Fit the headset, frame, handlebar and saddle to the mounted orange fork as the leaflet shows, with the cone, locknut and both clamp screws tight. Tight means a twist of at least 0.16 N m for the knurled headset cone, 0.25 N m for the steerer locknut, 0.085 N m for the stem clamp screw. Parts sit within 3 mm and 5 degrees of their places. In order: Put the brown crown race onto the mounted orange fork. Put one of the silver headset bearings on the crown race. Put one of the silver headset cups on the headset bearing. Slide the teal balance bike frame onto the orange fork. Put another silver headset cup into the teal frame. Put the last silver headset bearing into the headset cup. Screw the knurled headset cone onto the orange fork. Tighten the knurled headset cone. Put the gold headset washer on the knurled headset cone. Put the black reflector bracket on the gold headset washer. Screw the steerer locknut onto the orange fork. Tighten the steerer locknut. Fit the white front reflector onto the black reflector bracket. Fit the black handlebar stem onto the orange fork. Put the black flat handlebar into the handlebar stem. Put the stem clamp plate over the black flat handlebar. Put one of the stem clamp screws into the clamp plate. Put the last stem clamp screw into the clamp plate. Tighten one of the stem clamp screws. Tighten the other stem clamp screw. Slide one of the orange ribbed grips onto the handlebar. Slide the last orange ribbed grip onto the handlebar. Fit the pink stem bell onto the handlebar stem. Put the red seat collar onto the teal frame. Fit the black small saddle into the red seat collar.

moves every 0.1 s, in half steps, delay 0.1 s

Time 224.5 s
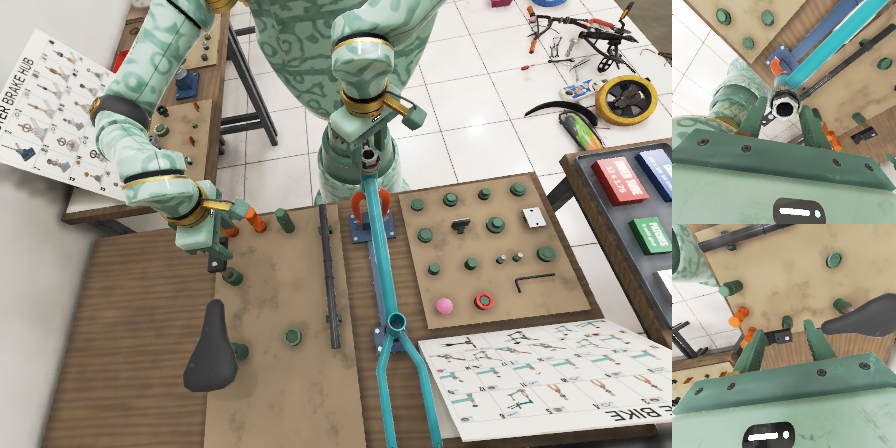C563 R431631309498600502511502401054e384597359 L502619342501600498424500435046e557524364

hold
L499498502499500502460
L499498502499500502460
L500498500500500500465
hold
L501500503500514500500
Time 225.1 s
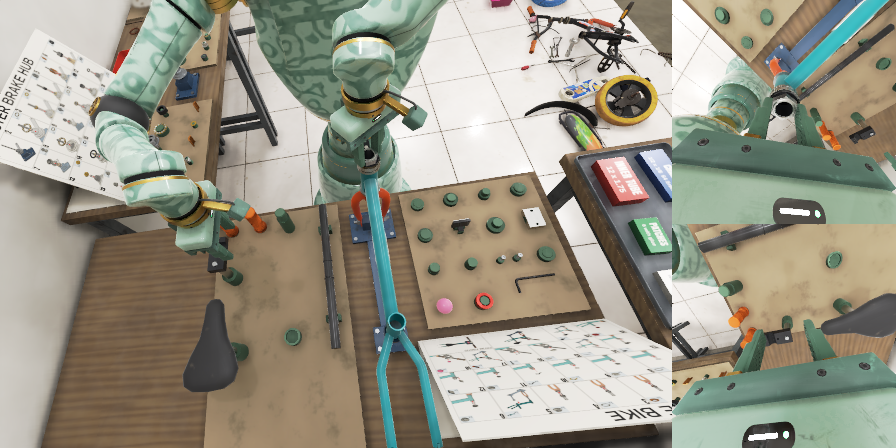C563 R431631309498600502511502401054e384597359 L502619342500600498424499435032e557524364

L501500503500536500500
L501500503500554500500
L501500503500562500500
L502500501500550500500
hold
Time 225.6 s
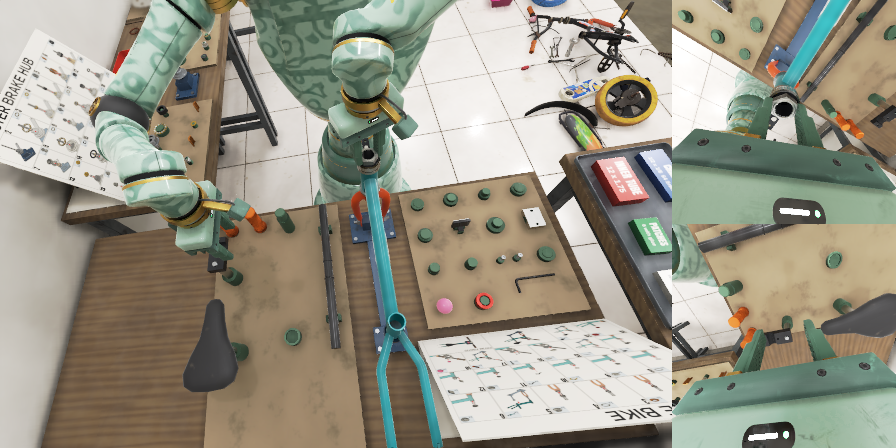C563 R432631309498600502511502401054e384597359 L502619342500600498408499462032e560528362

hold
hold
L501500503500524500500
L501500503500540500500
L501500503500532500500
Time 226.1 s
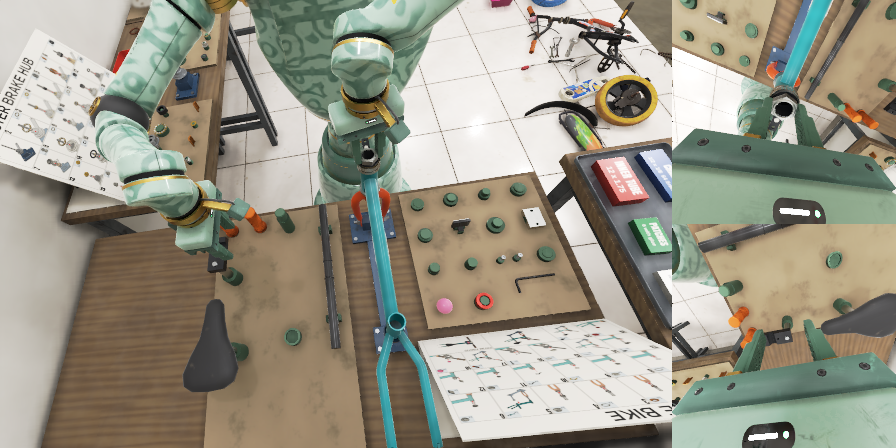C563 R431631309498600502511502401054e384597359 L501619341499600498403499475032e562530361

L501500503500516500500
hold
hold
L501500503500524500500
L501500503500540500500
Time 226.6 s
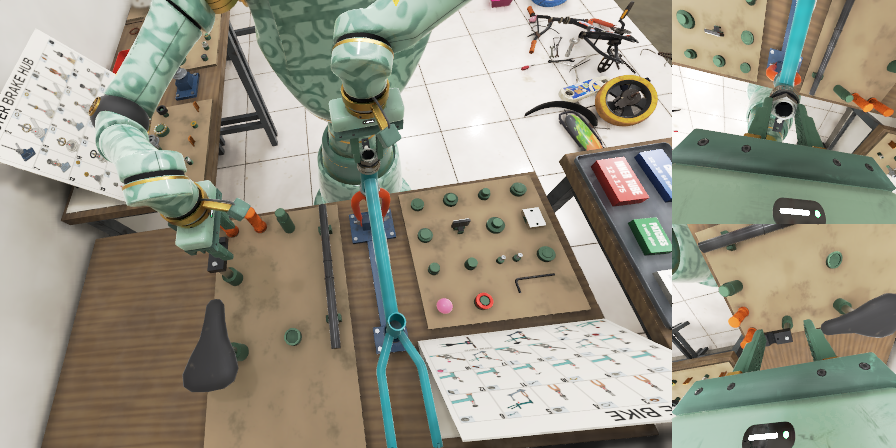C563 R431631309498600502511502401054e384597359 L501619341499600498401499488032e563531360

L501500503500534500500
hold
hold
L501500503500524500500
L501500503500540500500
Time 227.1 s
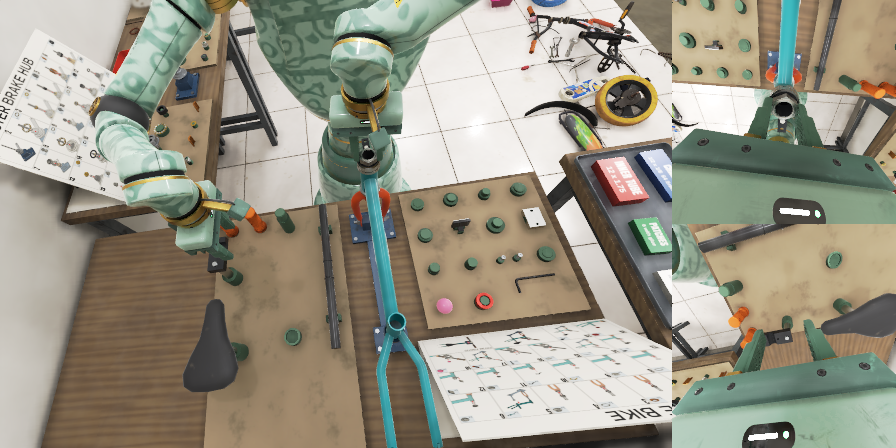C563 R432631309498600502511502401054e384597359 L501619341499600498400499505032e564533359

L501500503500534500500
hold
hold
L501500503500526500500
L501500503500542500500
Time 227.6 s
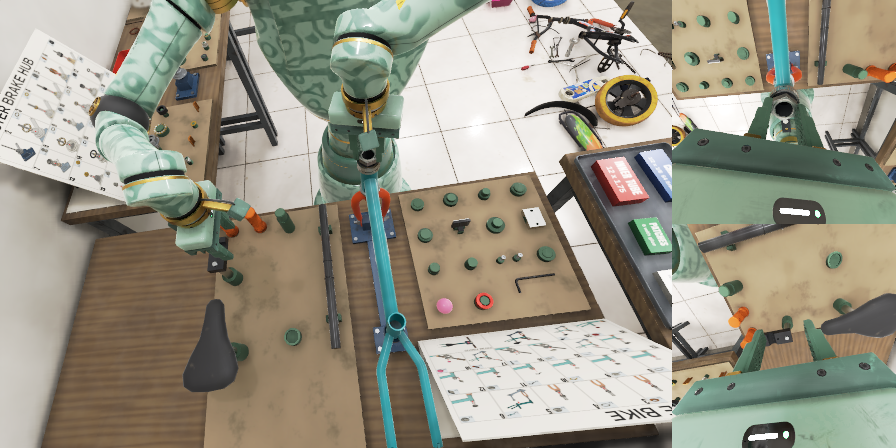C563 R432631309498600502511502401054e384597359 L500619341498600498402499522032e565535358

L501500503500534500500
hold
hold
hold
L499498502500526500500
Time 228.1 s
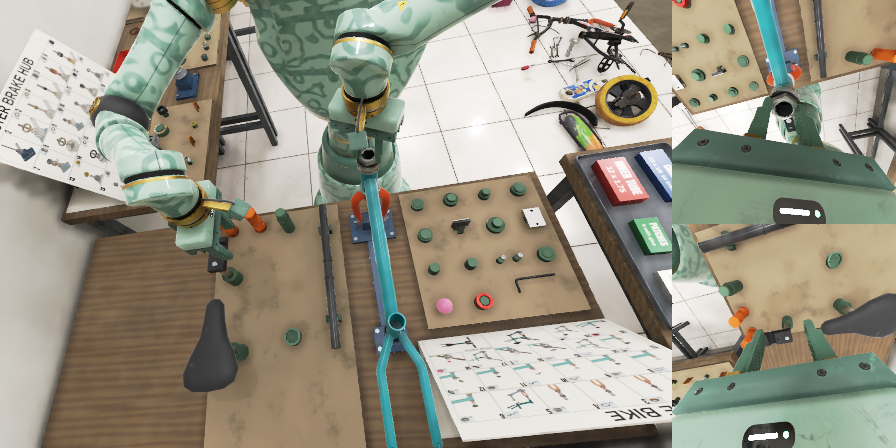C563 R432631309498600502511502401054e384597359 L500619341498600498408499538032e566537357

L499498502500542500500
L500498500500534500500
hold
L499500502
hold
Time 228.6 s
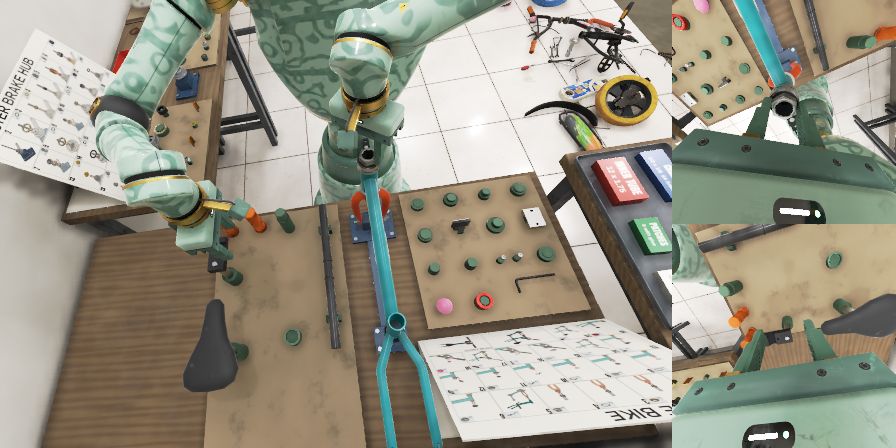C563 R432631309498600502511502401054e384597359 L500619341498600499416499554035e567539357

L499500502500504500514
L499500502500504500512
hold
hold
hold
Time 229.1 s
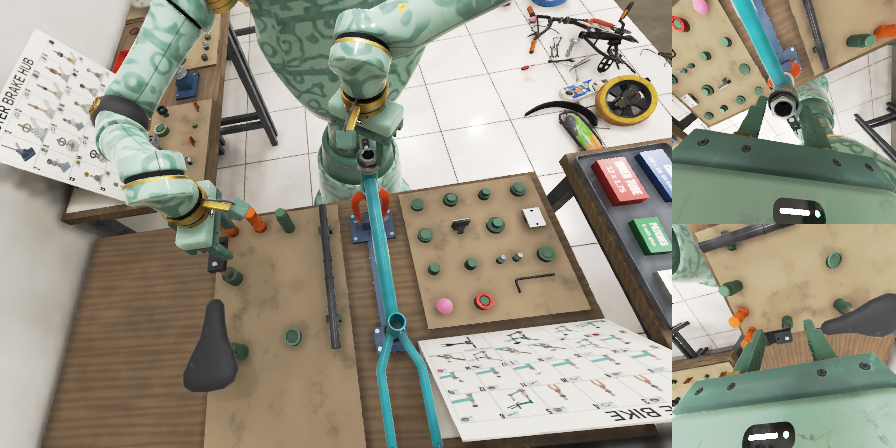C563 R432631309498600502511502401054e384597359 L499619342498600499417499555047e567540357

hold
R496504500500488500500 L502468501
R488510501500476500500 L509442500500500500510
R479518501500466500500 L544448498500492500500
R475524501498454499500 L581474497500482500500
R470530500497442501500 L595500495500478500500
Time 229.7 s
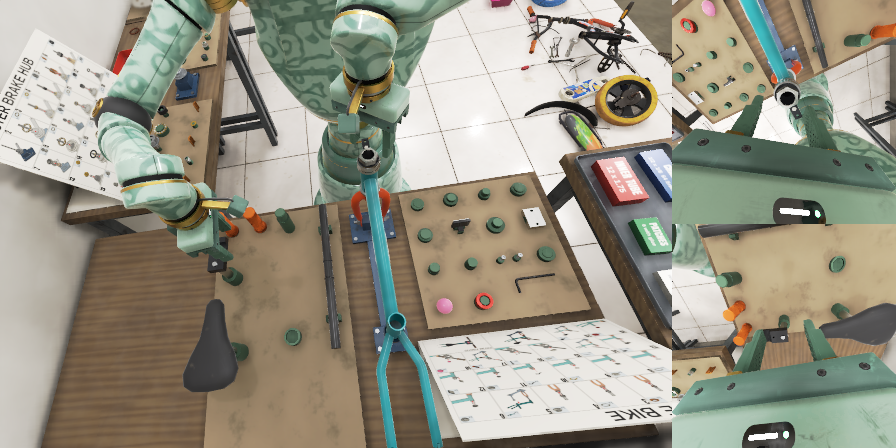C563 R429633309498600502526502403054e384599360 L503611341498600499416499554057e571535360

R464534499497432501500e493530526 L590520495500480500500
R458536498499428502500 L581538495501480498500
R456536498499426502500 L580554494501478498500
R459536497497424501500 L577572495500476500500
R458536498497424501500 L573586495500474500500
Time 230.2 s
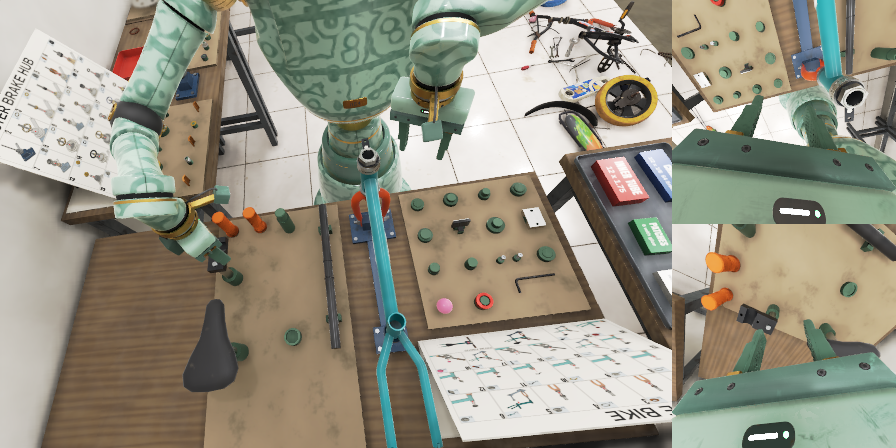C563 R419642308497600499576502435054e383607367 L526618339498600498407499537057e590539367

R460536499496426503500 L565596496500474500500
R461534498496430503500e515536523 L556600496500476500500
R467534499499438502500e517534520 L553600498500476500500
R473534500499448502500e516530517 L550600499498476499500
R482542500499464502500 L550602499498476499500e525578508
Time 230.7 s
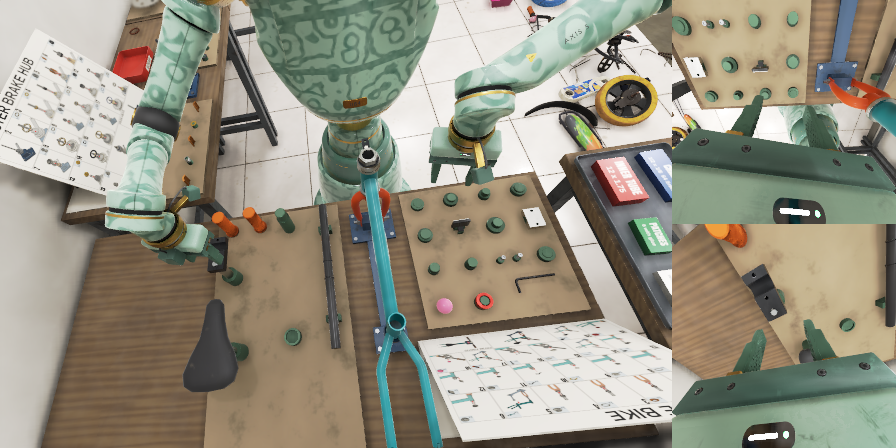C563 R408652307498600496600501493054e386617373 L543643338498600499401498515057e601554369

R489546499499480502500 L548600498498476499500e527586517
R496532500 L549600496500476500500
L547598497498478499500
L530584498498486499500
L516570499497492501500
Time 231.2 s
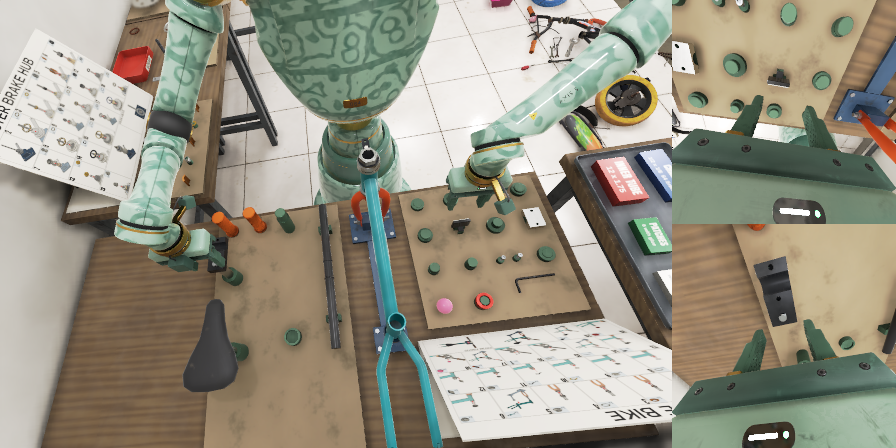C563 R405660306498600495599502511054e389622376 L557669338499600498400499494057e606573372

L504540500
hold
L498498499500500500500
hold
hold
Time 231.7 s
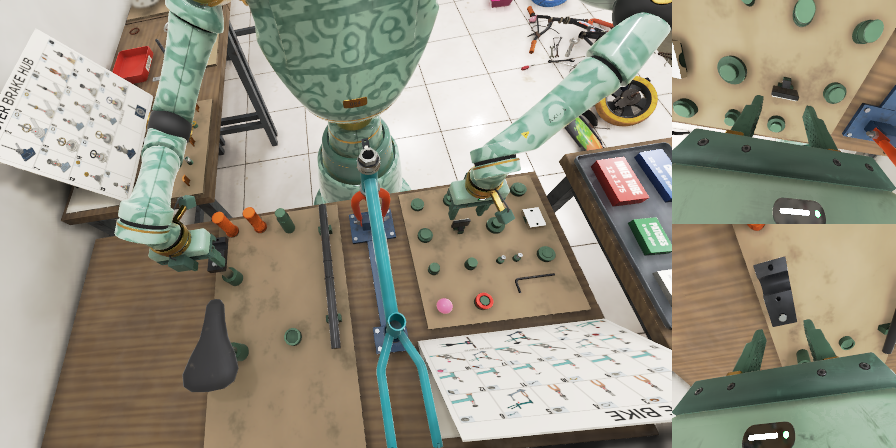C563 R405660306498600495599502511054e389622376 L559679338499600498401499490057e605580372

hold
hold
hold
L500522500
L499546497
L499550497
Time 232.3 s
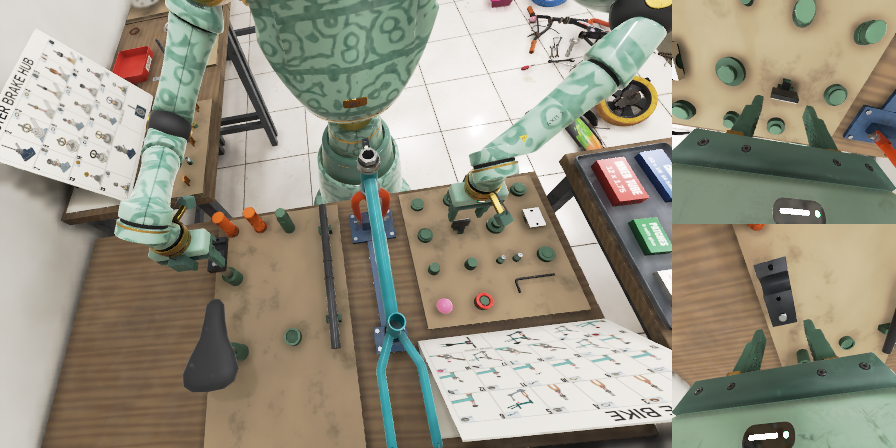C563 R405660306498600495599502511054e389622376 L559682337499600498400499490057e605581371

L499540497
L500522500498500499500
hold
hold
hold
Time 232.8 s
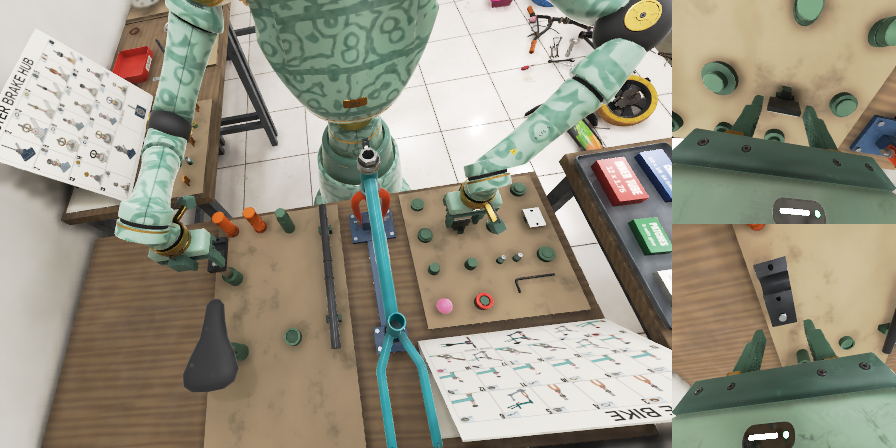C563 R405660306498600495599502511054e389622376 L559689337499600498400499490057e602586370

L500498500500500500460
L500498500500500500460
L500500500500500500460
L500500500500500500490
L499500502500500500490
L499498502500500500490
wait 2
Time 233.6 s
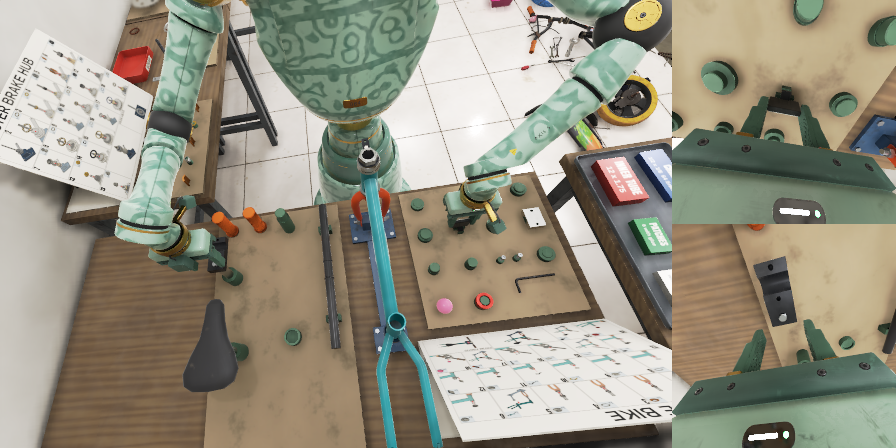C563 R405660306498600495599502511054e389622376 L559689337499600498400499490043e602586370

L500500500
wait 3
L500482500
L500464500e517490511
L500450500e522482514
L501450503
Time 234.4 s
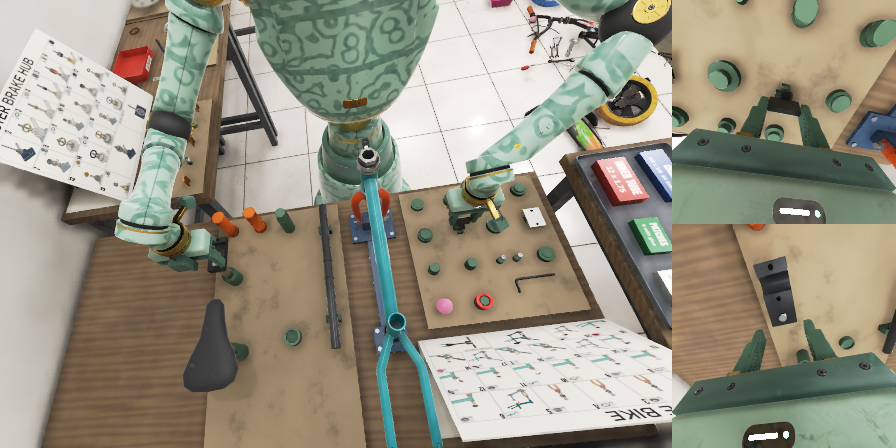C563 R405660306498600495599502511054e389622376 L559684337499600498400499490043e603585371

L500466500
hold
hold
hold
L485470508
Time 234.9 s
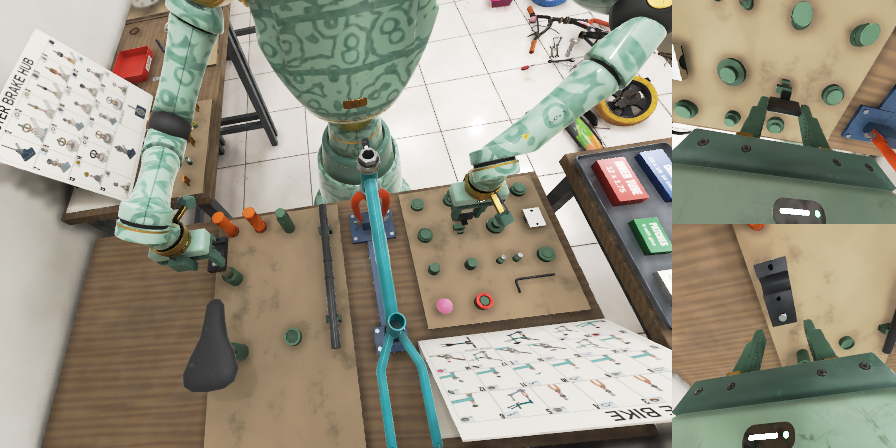C563 R405660306498600495599502511054e389622376 L559679337499600498400499490043e606582372

L468440515
L457420518
L453414521
L450410522
L448410522
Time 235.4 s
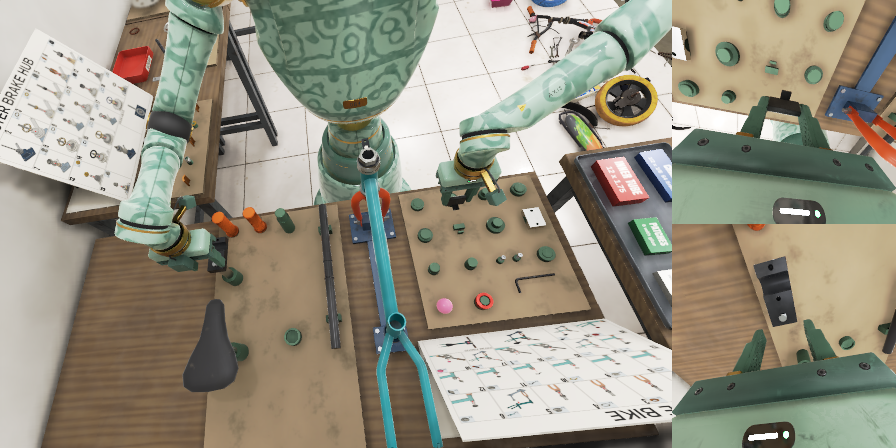C563 R405660306498600495599502511054e389622376 L549662340499600497400499490043e606574371

L445410523
L445410523
L444410521
L442412521
L438414520
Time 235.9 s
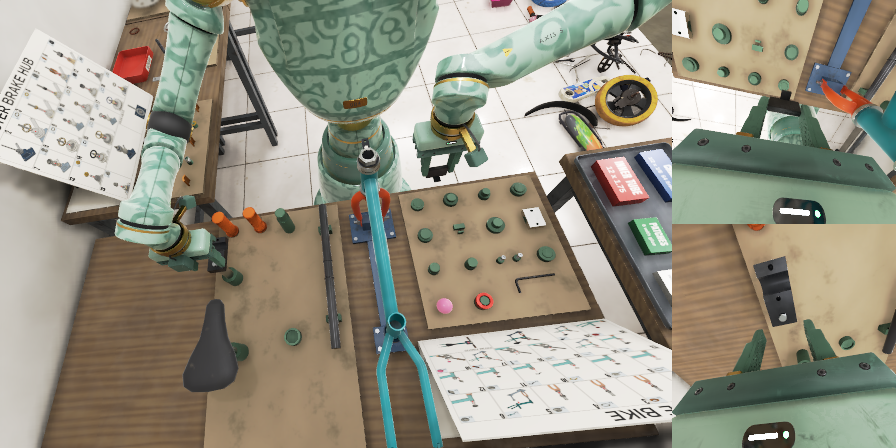C563 R405660306498600495599502511054e389622376 L535638346499600497400499490043e600558367

L434416518
L430418518500498500500
L429426515
L434438513
L441450510
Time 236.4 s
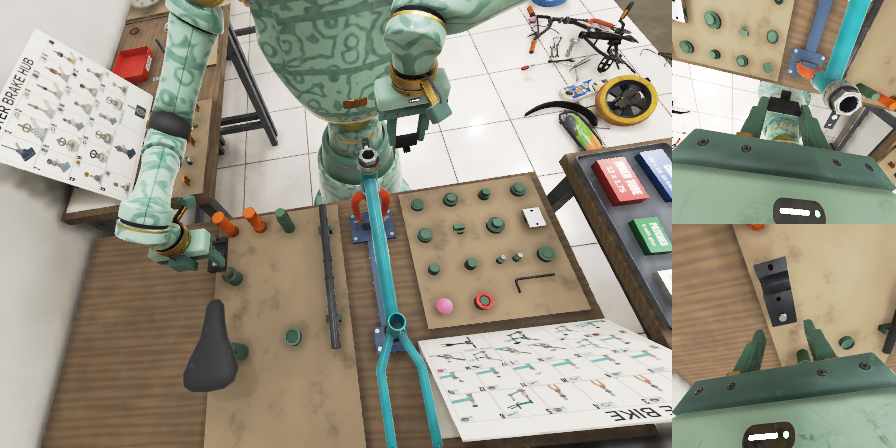C563 R405660306498600495599502511054e389622376 L518618350500600497401500489043e586541363

L435448509
L427450507
L437478508
L457508505
L479514501
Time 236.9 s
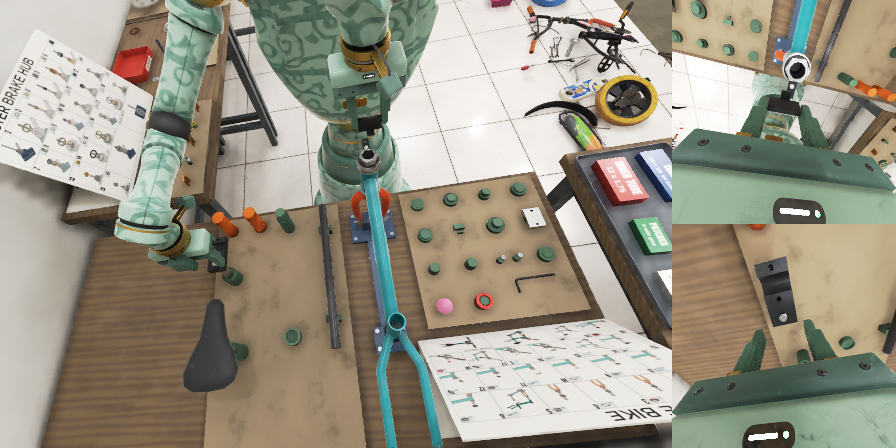C563 R405660306498600495599502511054e389622376 L501609352500600497401500489043e570532361

hold
L499500502
hold
hold
hold
L501512512502502501500
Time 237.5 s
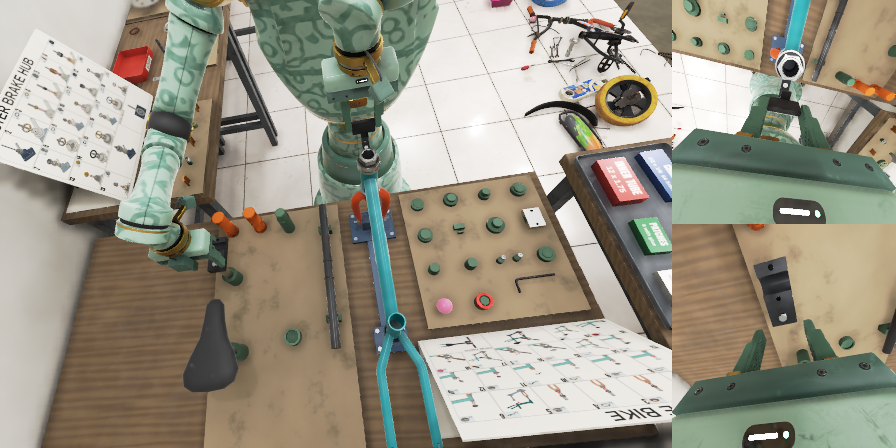C563 R405660306498600495599502511054e389622376 L499610352500600497401499489043e567533360

L501526521
L501528516
L501522507
L501512503
hold
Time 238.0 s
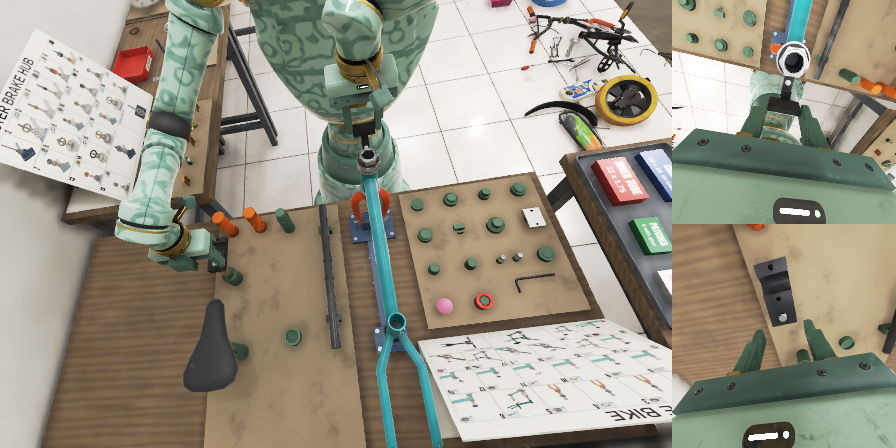C563 R405660306498600495599502511054e389622376 L500615355499600498401499490043e567536358

L499500502
hold
hold
L502508501
L502514501
L502514501
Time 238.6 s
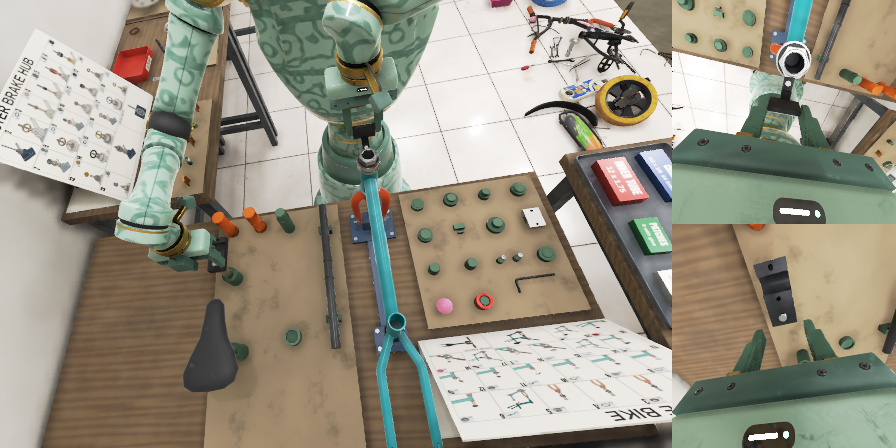C563 R405660306498600495599502511054e389622376 L499616355499600498400499490043e567536358

hold
R500500500
hold
L501512503
L501504503
L501496503
L501494503
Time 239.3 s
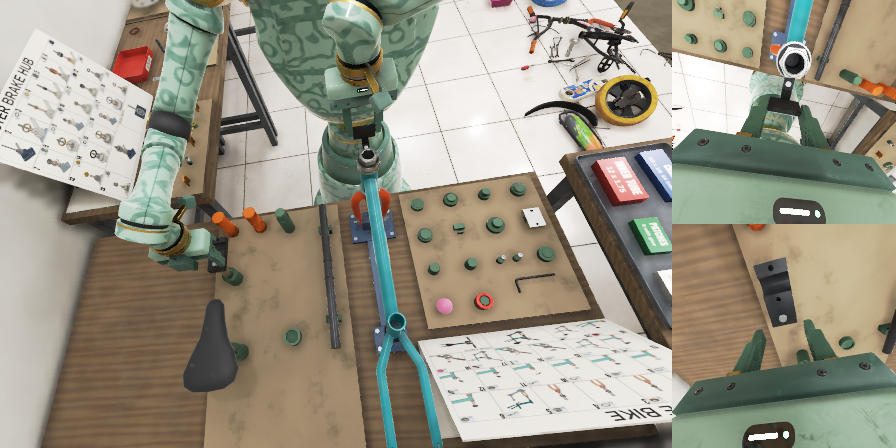C563 R405660306498600495599502511054e389622376 L500616355499600498400499490043e567536358

hold
hold
hold
L501494503500500500515
L501494503500500500514
hold
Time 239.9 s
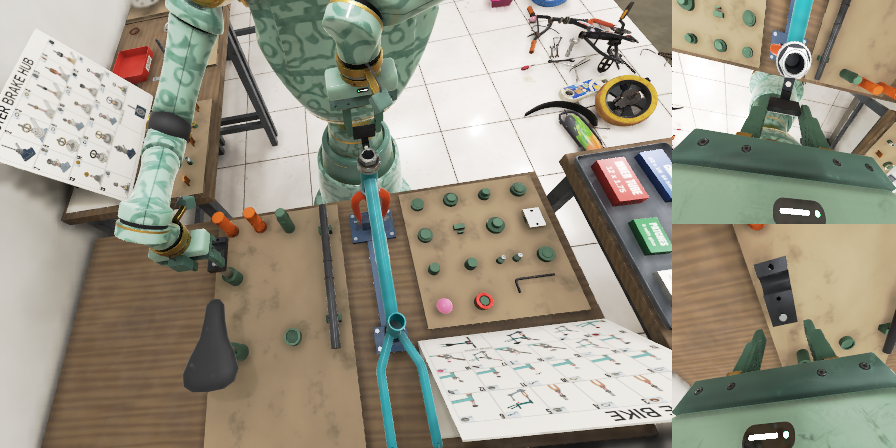C563 R405660306498600495599502511054e389622376 L500616355499600498400499490048e567536358

hold
hold
hold
hold
R500520500 L500470500
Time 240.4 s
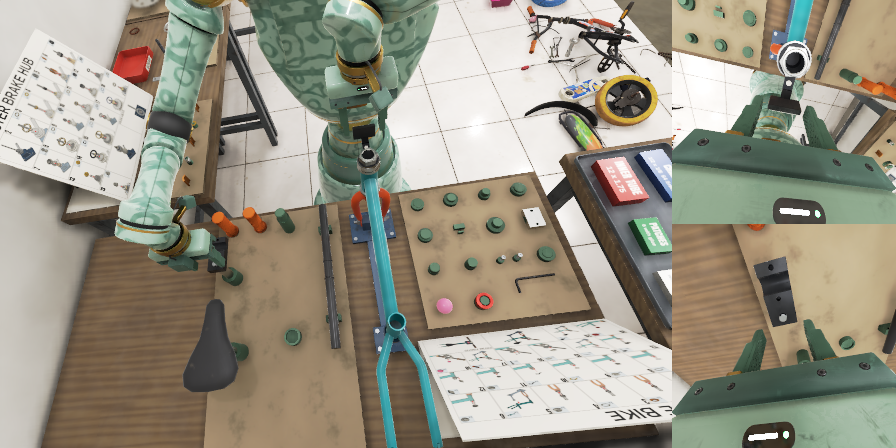C563 R405660306498600495599502511054e389622376 L500616355499600498400499490057e567536358

R501544498498500499500 L507444499500504500509
R503550499 L537446494500514500500
R502540501500500500460 L572466492500524500500
R502522501500500500460 L590490488500530500500
R500508500500500500460 L593508485501532498500
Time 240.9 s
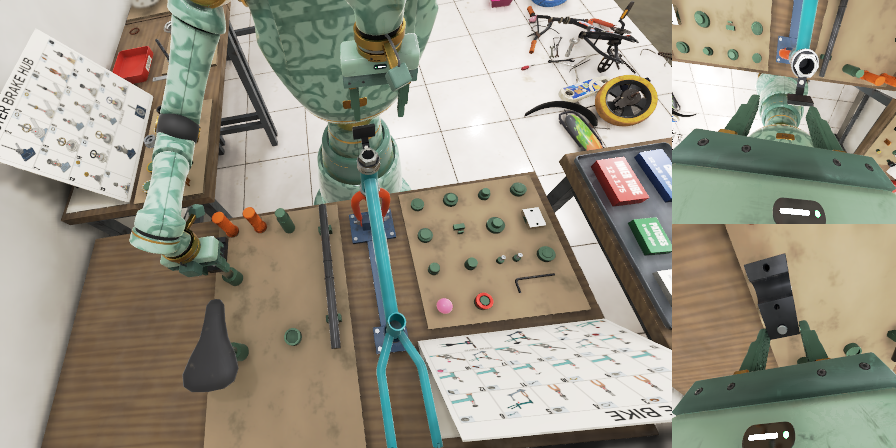C563 R405669306499600495599502511039e392625378 L509606354498600498400498502066e576532363

R499506502500500500490 L589524485501534498500e586550522
R499506502500500500490 L588536487501534498500e584558525
R499506502500500500490 L591548486501536498500e579564530
L593560485501538498500
L593566485498538499500
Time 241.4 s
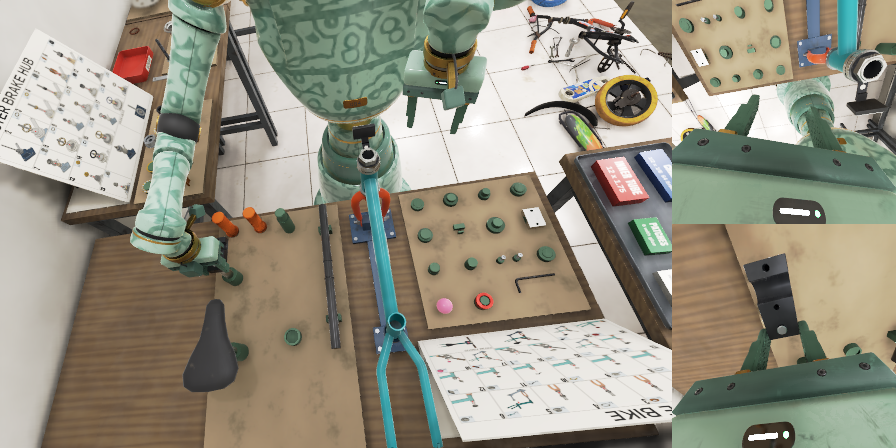C563 R405669306499600495599502511040e392625378 L532614350498600499406498533066e599545370

L591570489498540499500
L591572489499540497500
L592574487501540498500
L590574488500538500500
L586576486498538499500
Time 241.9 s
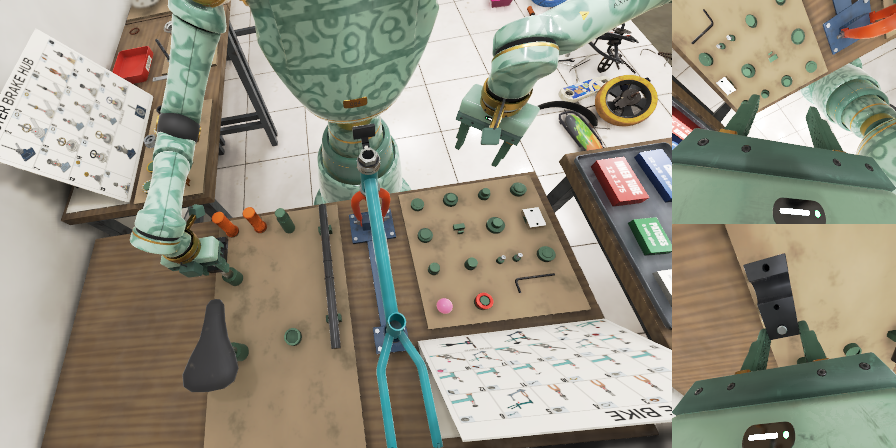C563 R405669306499600495599502511040e392625378 L555633347497600500423498564066e616563384

L586576486498540499500
L583574484498538499500
L574566487498534499500
L568562490498532499500
L565560491498532499500
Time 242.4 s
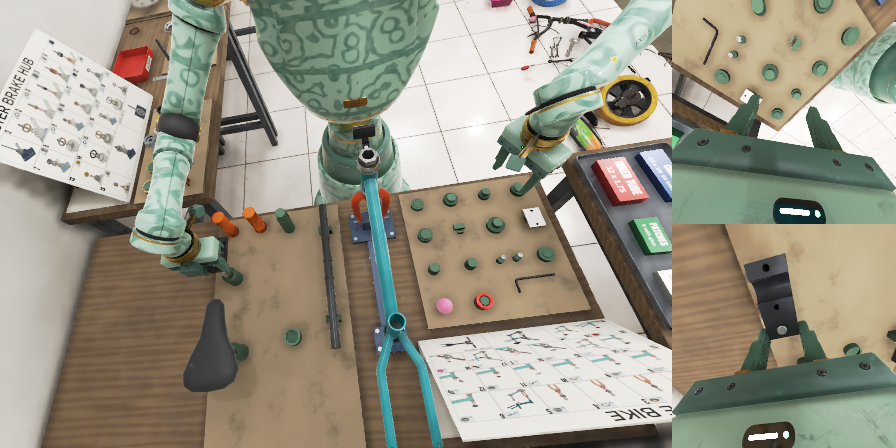C563 R405669306499600495599502511040e392625378 L576652344497600500449498586066e623574396

L566560489498530499500
L565560488498530499500
L562558489498530499500
L566564489500532500500
L568570490500530500500
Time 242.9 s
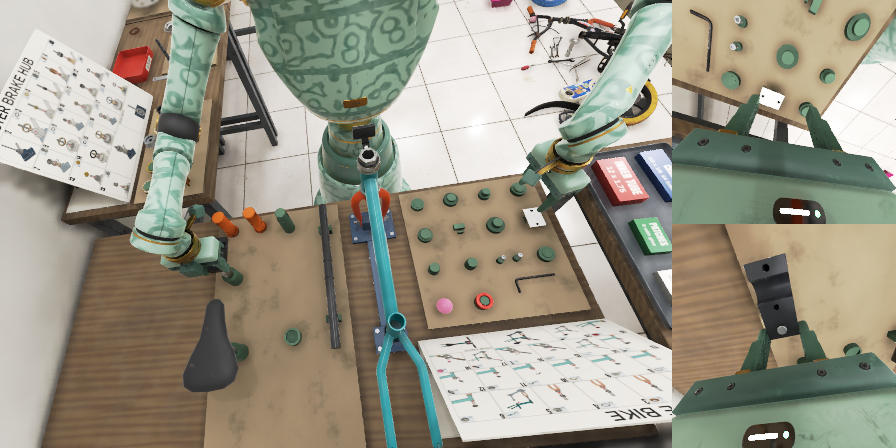C563 R405669306499600495599502511040e392625378 L592667342497600501475499597066e624580400

L553572494498524499500
L527562496498514499500
L510538498
hold
hold
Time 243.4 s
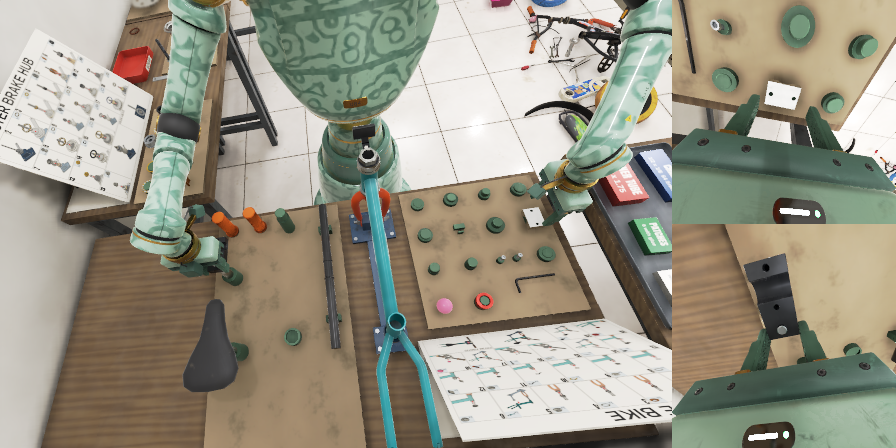C563 R405669306499600495599502511040e392625378 L602682341497600501490498599066e622586398

hold
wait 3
L498500499
L496500498
hold
hold
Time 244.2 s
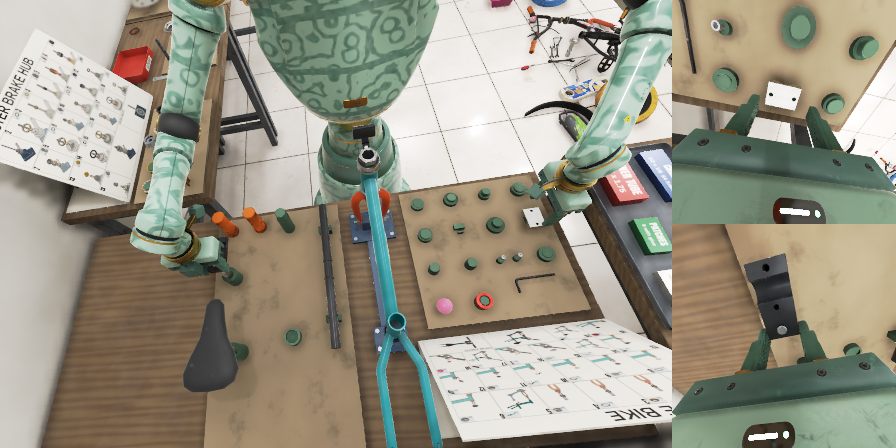C563 R405669306499600495599502511040e392625378 L601682341497600501489499599066e622586398

hold
R499506502500500500516
hold
R500502500
hold
R500488500
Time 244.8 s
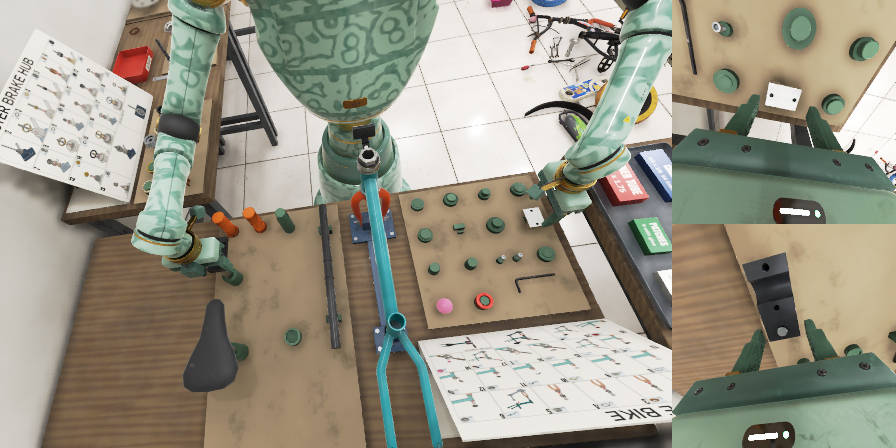C563 R405670306499600495599502511056e392625378 L601682341497600501489499599066e622586398

R500468500
R500456500e493490492
R500458500
R503472499
R500486500
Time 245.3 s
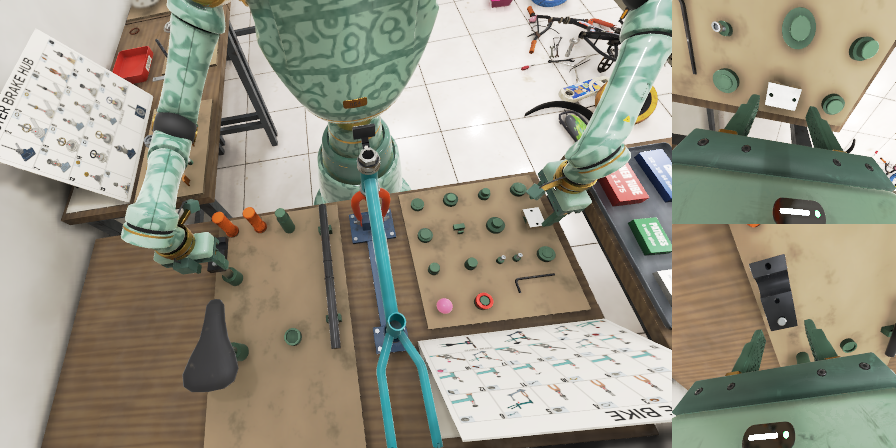C563 R405663306499600495599502511056e390623377 L601682341497600501489499599066e622586398

R500496500
hold
hold
hold
R498520504
R497540505
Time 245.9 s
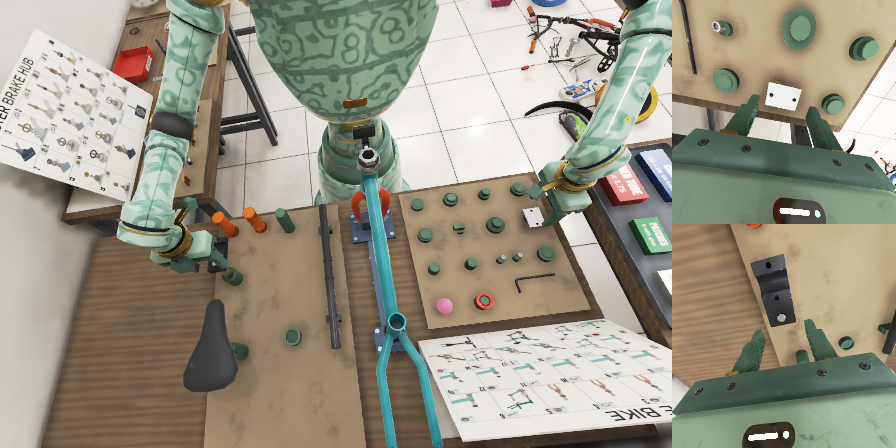C563 R406661306499600495599502511056e390623376 L601682341497600501489499599066e622586398

R500546504
R501536503497502501500
R501522503
hold
hold
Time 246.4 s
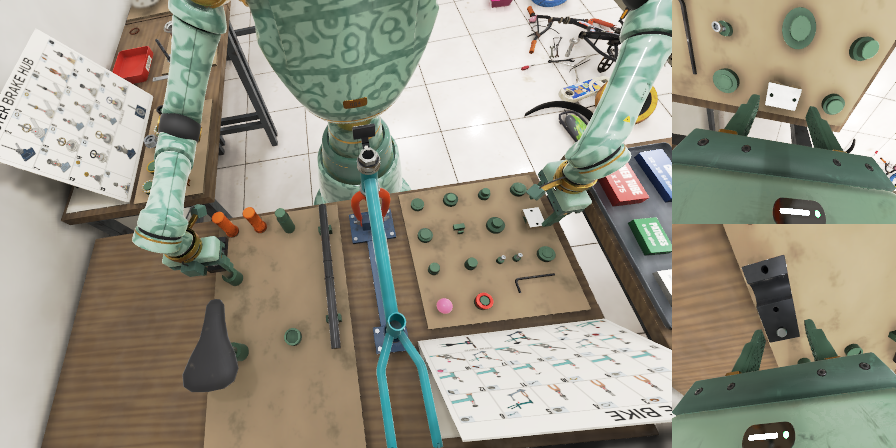C563 R406670307499600494599502510056e392626379 L601682341497600501489499599066e622586398

R500498500500500500460
R500498500500500500460
R500500500500500500460
R499500502500500500490
R499500502500500500490
R499500502500500500490
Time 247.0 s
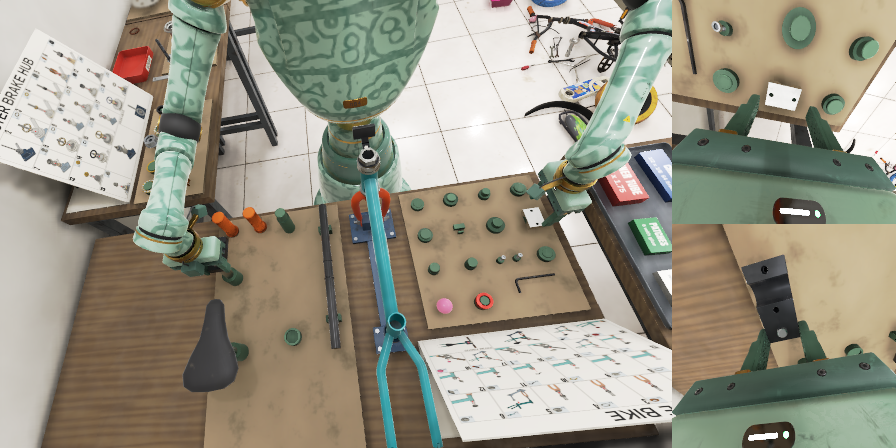C563 R406670307499600494599502510040e392626379 L601682341497600501489499599066e622586398

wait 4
R499486502
R499468502
R499442502e490484488
R499428502 L501498503
R500448500
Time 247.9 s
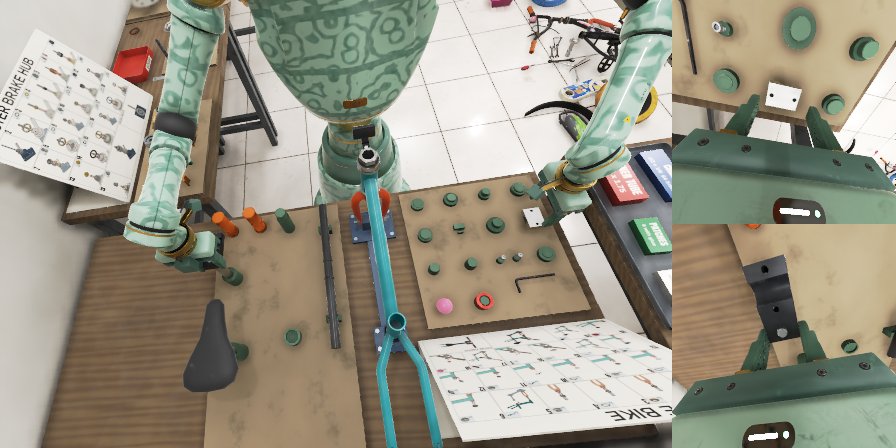C563 R405663307499600494599502510040e390624378 L601682341497600501489499599066e622586398

R498480499
R500496500
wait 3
R500496500
hold
hold
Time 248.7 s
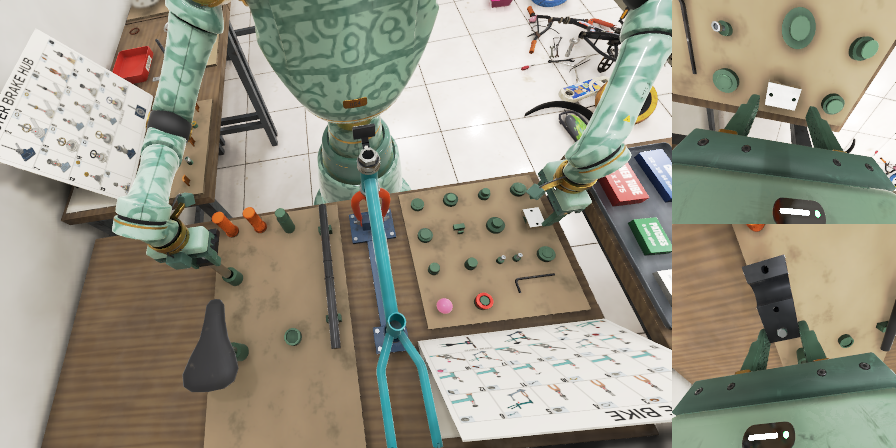C563 R405658307499600494599502510040e389622377 L601682341497600501489499599066e622586398

R502496501
hold
hold
R511466506
R526434511
R549418519e461442475
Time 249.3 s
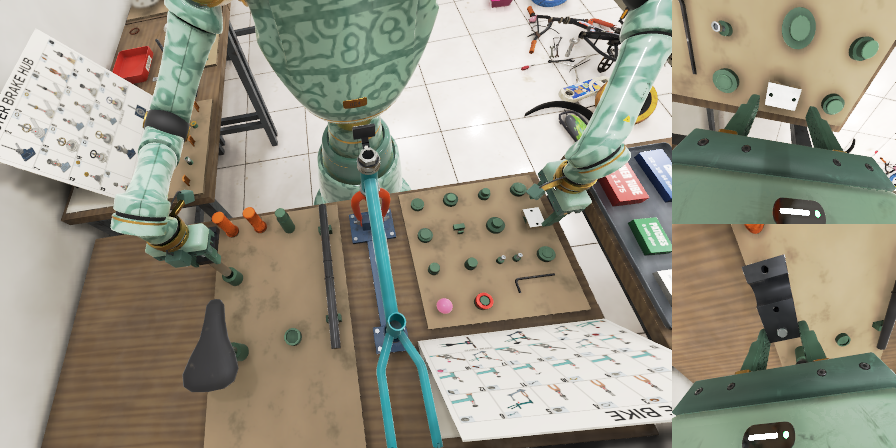C563 R407654307498600494599502510040e388621376 L601682341497600501489499599066e622586398

R569420527503498499500e465436468
R577422529e473430461 Le500494496
R579424530503500499500e482426457
R578422532
R579420534503500499500
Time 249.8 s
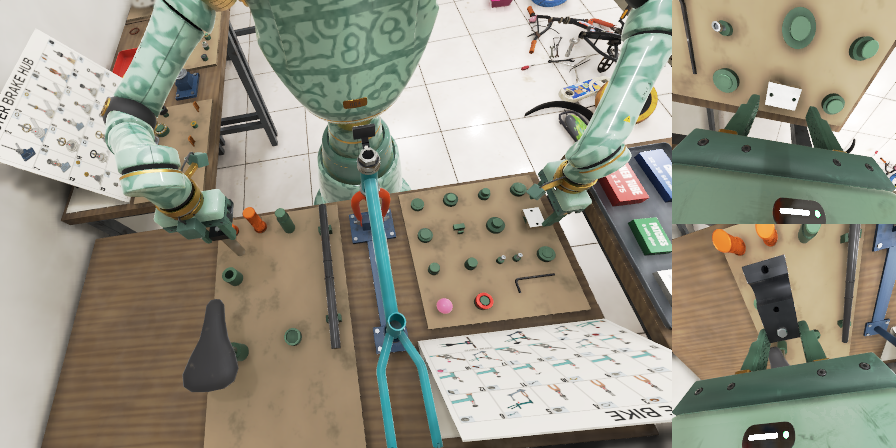C563 R425634314498600494599503511040e380605368 L601682341497600501489499599066e622586398

R580420533e513424448
R581424531e520422448
R583426532503500499500e529416448
R584428533e540422449
R588430534
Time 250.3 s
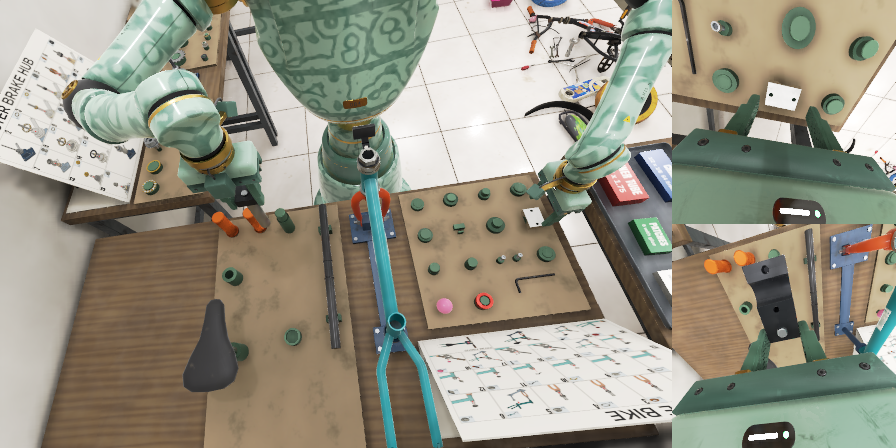C563 R446615322498600496599503511040e384585355 L601682341497600501489499599066e622586398

R590434535
R589438533e563426461
R585444531503500499500e564428468
R581452531
R575458530
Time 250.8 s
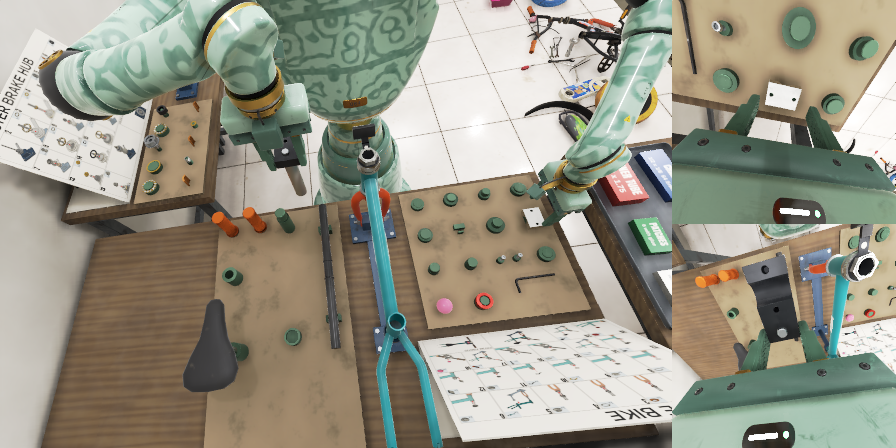C563 R469600330498600497599502511040e399567344 L601682341497600501489499599066e622585398

R579456530
R589452533
R594450535
R590456535
R571482528e574486496
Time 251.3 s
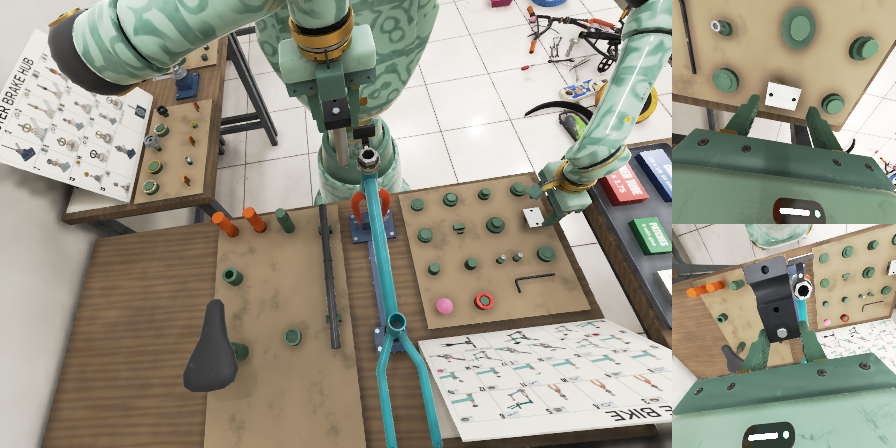C563 R491589338498600497599502511040e420553339 L601682341497600501489499599066e622585398

R547510518503500499500e546512494
R521516507
R505506503
hold
hold
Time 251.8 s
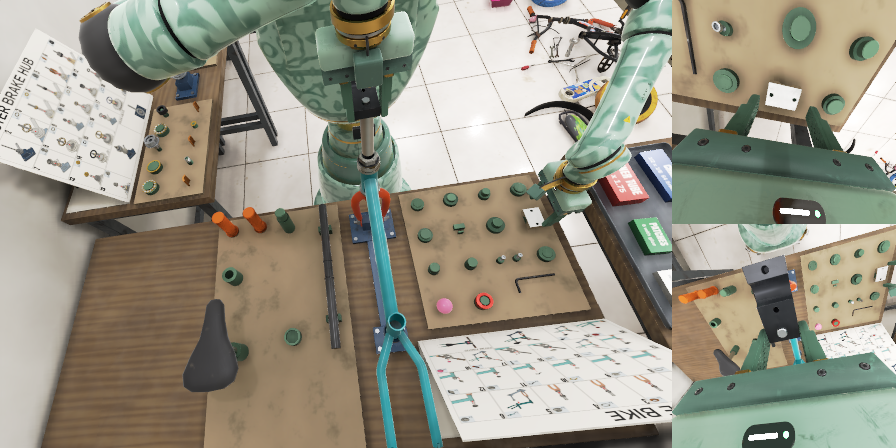C563 R500590341498600498599502511040e431553338 L601682341497600501489499599066e622586398

hold
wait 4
R499498502
hold
hold
R499508502
